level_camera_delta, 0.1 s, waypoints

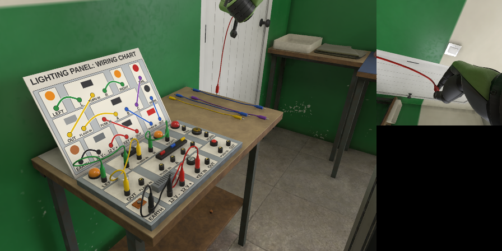R 189 130 1173, 56 25 79, -74 -29 61, 0, tips 15 37 124, 16 59 126, 7 45 63, -10 43 55. Camera 1332, 0 47 88, 100 -1 0

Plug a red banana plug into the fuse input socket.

R498496502500499501499t501513495i502487495m500500500r500500500
